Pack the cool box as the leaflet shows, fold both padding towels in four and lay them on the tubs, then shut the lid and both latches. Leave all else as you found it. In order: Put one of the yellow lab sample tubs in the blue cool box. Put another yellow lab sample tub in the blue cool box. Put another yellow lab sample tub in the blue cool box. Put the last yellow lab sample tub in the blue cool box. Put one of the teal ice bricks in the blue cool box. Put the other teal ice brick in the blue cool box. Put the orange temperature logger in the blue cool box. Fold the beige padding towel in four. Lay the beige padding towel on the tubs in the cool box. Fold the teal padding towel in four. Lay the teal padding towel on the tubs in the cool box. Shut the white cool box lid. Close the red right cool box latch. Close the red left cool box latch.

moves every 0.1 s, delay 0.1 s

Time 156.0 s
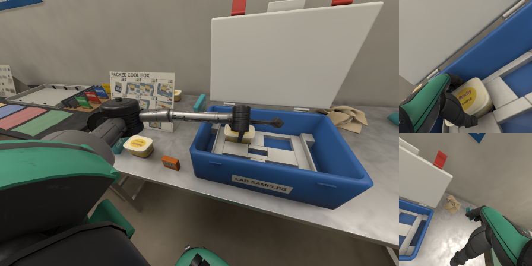C542 R612488298500600500557500582096t515488623i521606624m504606625r487607622l472604602e604499218 L536597359505598520477521405076t514497625i521406626m504407625r487405621l473407608e442549329 E535535

L499498499
hold
hold
hold
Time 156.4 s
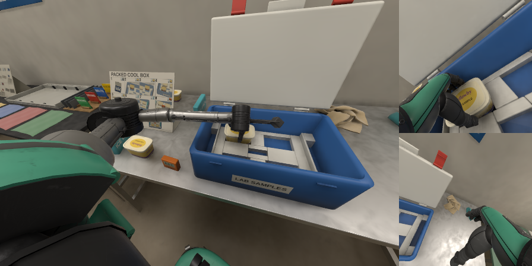C542 R612488298500600500557500582096t515488623i521606624m504606625r487607622l472604602e604499218 L536597359505598520477521405076t515498626i521406626m504407625r487406622l473407608e441549328 E535535

hold
L500498500500500500500
hold
hold
hold
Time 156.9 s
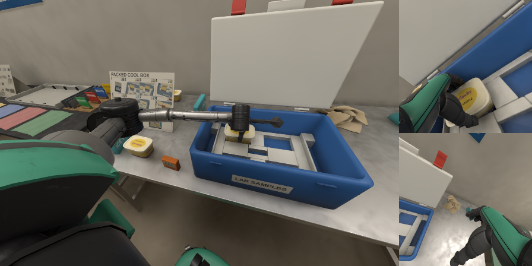C542 R612488298500600500557500582096t515488623i521606624m504606625r487607622l472604602e604499218 L536597359505598520476520405076t516498626i521406626m504407625r487406622l473407608e441549328 E535535

hold
L500500499t500490501i500507501m500502500r500502500
Lt499500500i500500501m500499500r500499500
Lt500501500i500499500l500499500
Lt500501500i500499500m500498500r500499500l500498499
Lt500501500i500499500m500498500r500498500l500497499
Lt500502500i500499500m500497500r500497500l500496498
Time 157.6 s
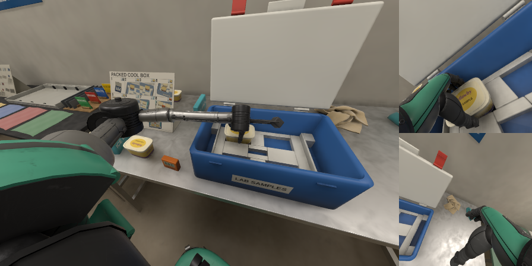C542 R612488298500600500557500582096t515488623i521606624m504606625r487607622l472604602e604499218 L536597359506598520477521405081t515500625i521403625m504406625r487404622l473407608e441549328 E535535

Lt500502500i500499500r500497500
Lm500498500
Lt500500501m500498500l499497499
Lt500499501m500498500
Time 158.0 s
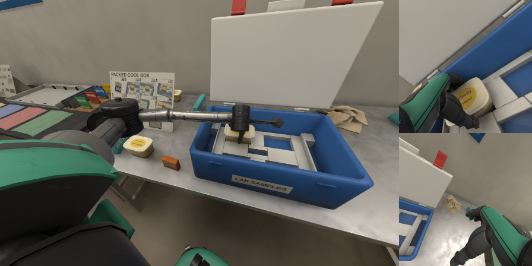C542 R612488298500600500557500582096t515488623i521606624m504606625r487607622l472604602e604499218 L536597359505598520477521405085t515503625i521401625m504404626r487401622l474407607e442549328 E535535

Li500500501
Lt501497501i500501501
Lt501497500m500498499r500501500
Lt501497500i500503501
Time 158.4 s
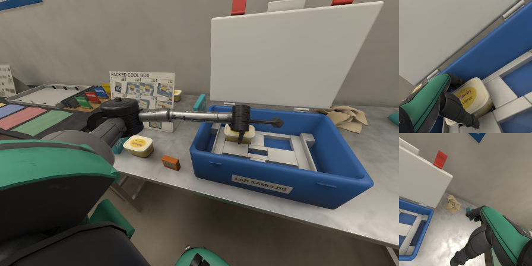C542 R612488298500600500557500582096t515488623i521606624m504606625r487607622l472604602e604499218 L536597359505598520477521405088t515503626i521398626m503403626r487400622l472403606e442549328 E535535

Lt501496500i500503501
Li500504501
Li500503500
L499496499
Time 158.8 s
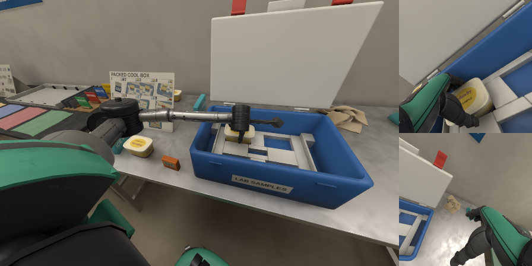C542 R612488298500600500557500582096t515488623i521606624m504606625r487607622l472604602e604499218 L536597359506598520477521405084t516500626i521399626m504404625r487401622l472403606e441549328 E535535

L499490498500500501500i500504500
L499481497t500501500m500497500
L500473496
L499469496t499502500i500501500r500499500l500499500
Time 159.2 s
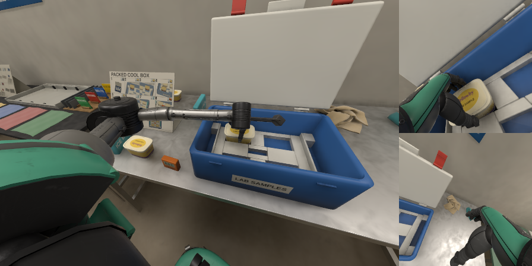C542 R612488298500600500557500582096t515488623i521606624m504606625r487607622l472604602e604499218 L536594358505598520477520405083t516500626i521403626m504401625r487401622l472403606e441548328 E535535

L498469496t499504500i500497500m500499500r500498500l500496498
L497469497t499505499r501498500
L496470497i500497500e499487501
L495470496t500502499e498486501
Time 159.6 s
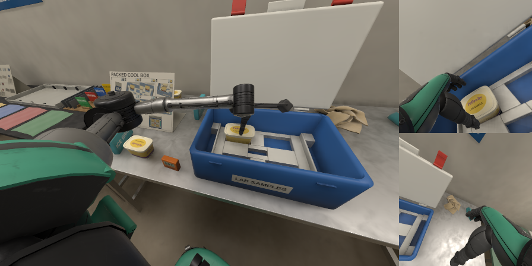C542 R612488298500600500557500582096t515488623i521606624m504606625r487607622l472604602e604499218 L535581357505598520477521405089t515504625i521401626m504400625r487400622l473401605e441544329 E535535

L495470494e498487501
L495474494
L496479495t500501500
L498486497
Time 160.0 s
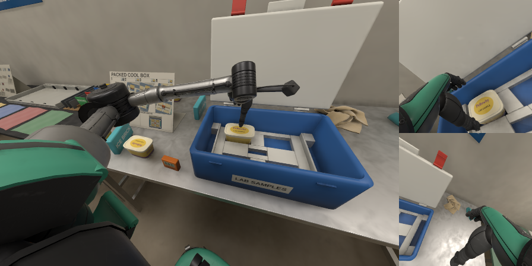C542 R612488298500600500557500582096t515488623i521606624m504606625r487607622l472604602e604499218 L533569355505598520477521405091t515506624i521400626m504400625r488399622l473399604e440539329 E535535

hold
hold
L500500500
hold
L495498499t500505499i500495499m500495500r500495500l499497498
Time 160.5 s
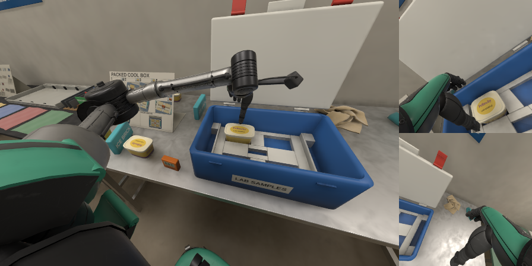C542 R612488298500600500557500582096t515488623i521606624m504606625r487607622l472604602e604499218 L533565354505598520477520405092t515507625i521400626m504400625r488399622l473399604e440538329 E535535

L486496498
L473493497500501500500
L460491496
L452491496500502500500
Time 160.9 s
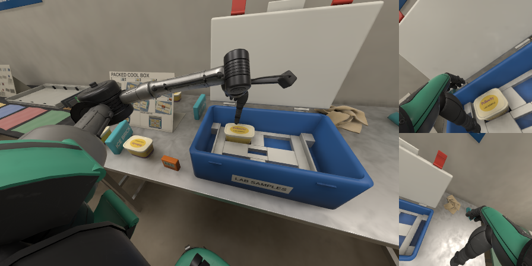C542 R612488298500600500557500582096t515488623i521606624m504606625r487607622l472604602e604499218 L527564353505598520476521405096t515511623i521395625m503395625r488395622l472400604e434538328 E535535

L450492497501502500500
L451494498501502500500
L453496499500502500500
L454498500500502500500
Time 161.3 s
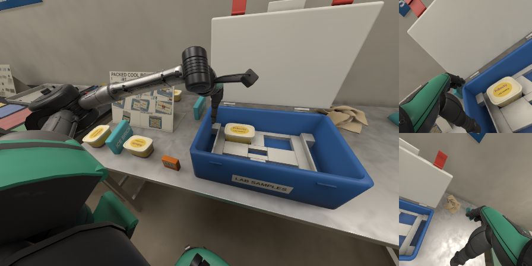C542 R612488298500600500557500582096t515488623i521606624m504606625r487607622l472604602e604499218 L507561352506598521474522406096t515512623i521395624m503395625r488395622l472400604e414536319 E535535

L454499501
L453500501500501500500
L451502500499502500500e462492446
L451502499
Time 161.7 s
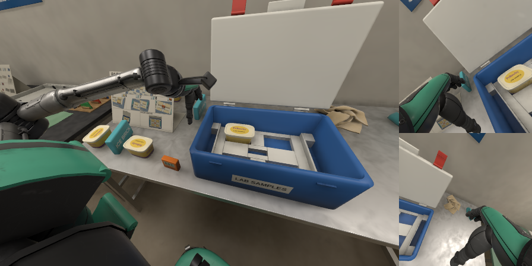C542 R612488298500600500557500582096t515488623i521606624m504606625r487607622l472604602e604499218 L488561352506597521472522407096t515512623i521395624m503395625r488395622l472400604e395532301 E535535

L452501500500501500500
L453502501500501500500
L452503502500501500500e485500446
L451505503500501500500
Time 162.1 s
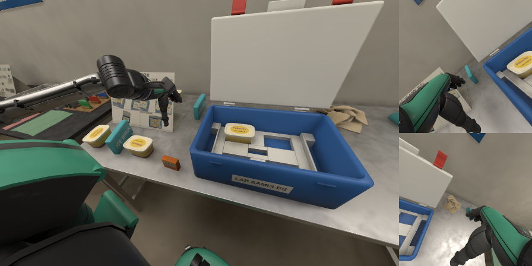C542 R612488298500600500557500582096t515488623i521606624m504606625r487607622l472604602e604499218 L468562352507598521469522407096t515512623i521395624m503395625r488395622l472400604e383529278 E535535

L451507503500502500500
L451510501
L451509500500501500500
L454512501500501500500e502504468
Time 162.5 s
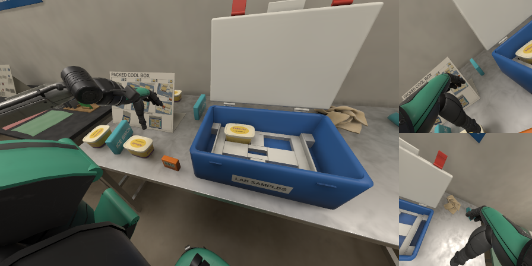C542 R612488298500600500557500582096t515488623i521606624m504606625r487607622l472604602e604499218 L448565353508598521467522408096t515512623i521395624m503395625r488395622l472400604e380530257 E535535

L458517502e502507475
L464527503499501501500e501506482
L470536502e501504488
L478538501e501504494
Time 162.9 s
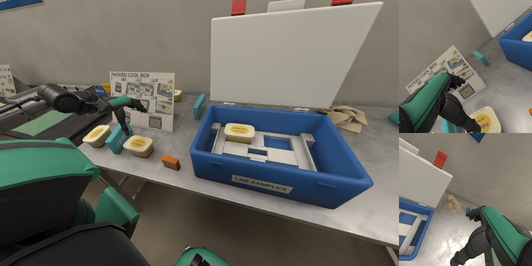C542 R612488298500600500557500582096t515488623i521606624m504606625r487607622l472604602e604499218 L431572354508598521466522409096t515512623i521395624m503395625r488395622l472400604e381531246 E535535

L485531500
L492519500
L497508500
hold
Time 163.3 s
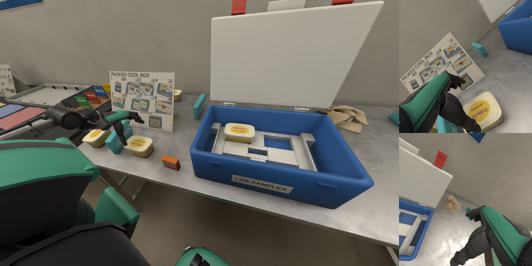C542 R612488298500600500557500582096t515488623i521606624m504606625r487607622l472604602e604499218 L424585354507598520466521408096t515512623i521395624m503395625r488395622l472400604e381533244 E535535

hold
hold
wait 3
L501500500
hold
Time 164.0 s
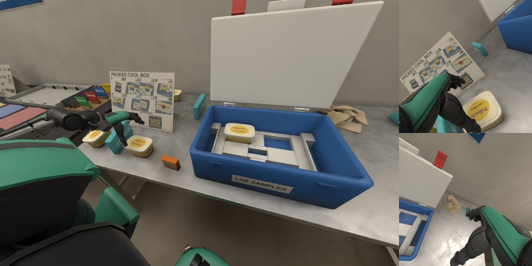C542 R612488298500600500557500582096t515488623i521606624m504606625r487607622l472604602e604499218 L424585354507598520466521408096t515512623i521395624m503395625r488395622l472400604e381532244 E535535

hold
hold
L499503500t500501500i500499500m501499500r500498500l499496498
L499508499
L498514499
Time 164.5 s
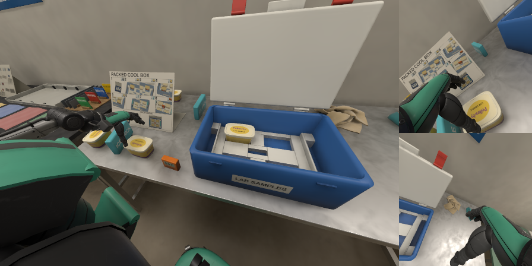C542 R612488298500600500557500582096t515488623i521606624m504606625r487607622l472604602e604499218 L424586354507598520466521408096t515512623i521395624m504395625r488394622l472399604e381532245 E535535

L497518499
L498521500
L499521500e499507502
L500521500
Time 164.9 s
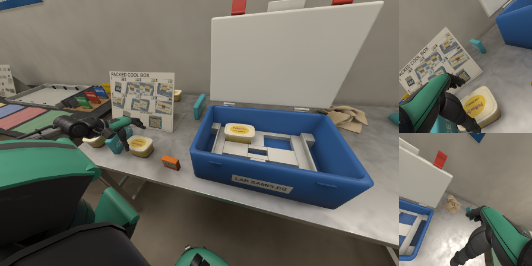C542 R612488298500600500557500582096t515488623i521606624m504606625r487607622l472604602e604499218 L423593354507598520466521408096t515513623i521395625m504394625r488393622l472396602e381533246 E535535

L501520499
L501516499
L500511499
L499506500
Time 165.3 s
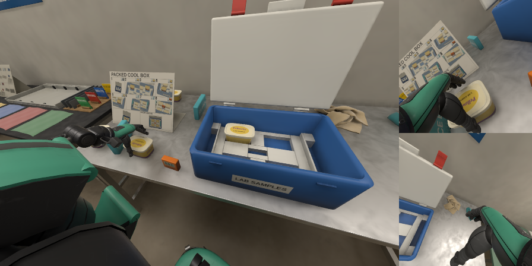C542 R612488298500600500557500582096t515488623i521606624m504606625r487607622l472604602e604499218 L423601354507598520466521408096t515513623i521395625m504394625r488393622l472396602e381535247 E535535

hold
L500500500
hold
Lt500495501i500503501m500503500r500503500l501502501
Lt500490502i500509501m500509500r500509500l501506503
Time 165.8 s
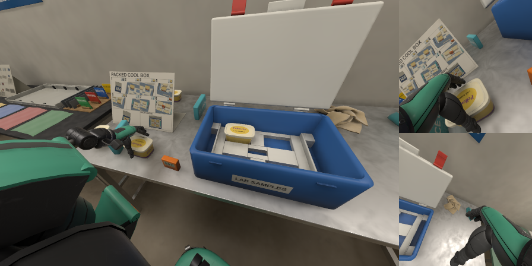C542 R612488298500600500557500582096t515488623i521606624m504606625r487607622l472604602e604499218 L423603354507598520466521408096t515513623i521395625m504394625r488393622l472396602e381536247 E535535

Lt500486501i500512500m500512500r500512500l501508504
Lt500499501i500511500m500512500r500511499
Lt500496502i500501501m499500500r500501500
Lt500483505i500505502m500501500r500501500
